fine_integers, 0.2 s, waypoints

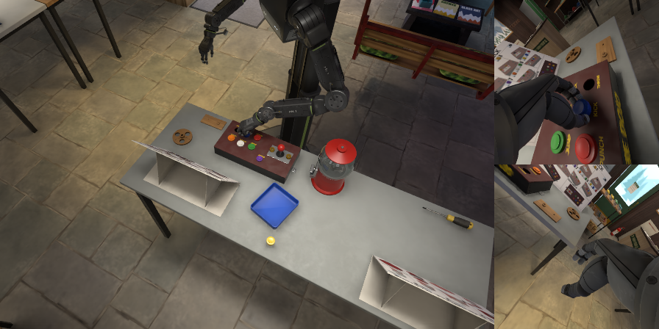R 346 -284 950, 0 0 -100, 77 64 0, 50, tips 13 8 105, 20 70 106, 5 71 105, -8 33 56, -18 33 50. L 326 222 879, 3 -1 -100, -94 34 -3, 28, tips 13 -18 105, 20 -58 106, 5 -59 105, -9 -36 47, -18 -35 42. Base. Camera 683 1109 2090, -20 -50 -84, -93 37 0
34644,-28353,95035,13257,28475,39,4970,1252,801,10464,2023,7002,10562,508,7059,10546,-847,3341,5577,-1832,3282,4979,32629,22233,87868,-17927,25534,-421,2808,1326,-1775,10458,2049,-5819,10552,470,-5866,10518,-885,-3575,4687,-1847,-3537,4235,0,0,0

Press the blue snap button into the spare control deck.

34626,-28338,95041,13254,28470,42,4919,1259,810,10466,2006,6992,10541,502,6998,10537,-850,3333,5577,-1816,3283,4985,32601,22250,87335,-17917,25531,-411,1398,1326,-2075,10458,2049,-5719,10552,470,-5666,10518,-855,-3550,4709,-1817,-3535,4231,-8,0,0
